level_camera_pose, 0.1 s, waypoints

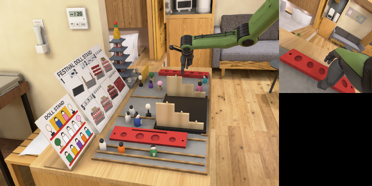R 225 540 1362, -9 99 7, 37 -3 93, 70, tips 15 4 124, 23 89 126, 6 89 125, -10 40 66. Base. Camera 592, -3 45 89, 100 7 0
R556635590491599507537497593070t500500500i500500500m500500500r500500500 B500500500

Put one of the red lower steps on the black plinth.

R556637591491599507536497593070t500501500r500501499
